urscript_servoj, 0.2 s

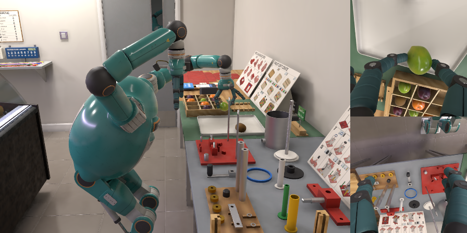R joints 70 135 1 109 144 -112 -55, 288 -350 307, 0 0 -100, 0 100 0, 126, tips 0 -75 146, 12 74 147, -12 74 147. L joints 121 78 -71 105 -80 96 -109, 527 242 105, 9 3 -100, -96 -27 -9, 89, tips 0 50 145, 12 -9 143, -12 -103 128. Torso joints 336. Base. Camera 346 -1449 629, -6 94 -33, 100 5 -2
servoj([1.2196, 2.3511, 0.0112, 1.9037, 2.5050, -1.9623, -0.9609]) # right
rq_move(0) # right
set_thumb([0.000, -0.075, 0.146]) # right
set_index([0.012, 0.074, 0.147]) # right
set_middle([-0.012, 0.074, 0.147]) # right
servoj([2.1173, 1.3685, -1.2473, 1.8246, -1.3948, 1.6692, -1.9111]) # left
rq_move(75) # left
set_thumb([0.000, 0.050, 0.145]) # left
set_index([0.012, -0.009, 0.143]) # left
set_middle([-0.012, -0.103, 0.128]) # left
set_torso([0.336])
set_base([0.000, 0.000, 0.0000])

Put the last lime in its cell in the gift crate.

servoj([1.2194, 2.3524, 0.0127, 1.9016, 2.5054, -1.9640, -0.9619]) # right
servoj([2.1443, 1.4580, -1.2861, 1.9081, -1.3679, 1.6676, -1.6540]) # left
rq_move(105) # left
set_thumb([0.000, 0.040, 0.145]) # left
set_index([0.012, 0.002, 0.138]) # left
set_base([0.000, 0.000, -0.0004])
